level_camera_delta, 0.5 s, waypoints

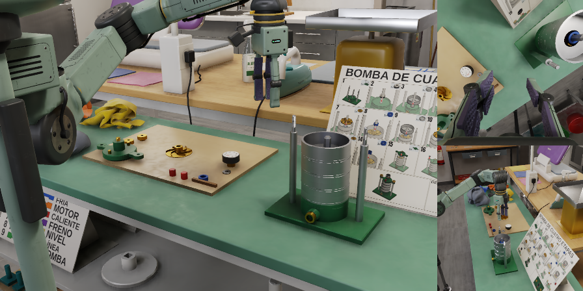R 98 260 971, 0 100 0, 24 0 -97, 54. Base. Camera 495, -1 36 93, 100 4 0

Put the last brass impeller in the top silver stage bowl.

R370570641500472500488
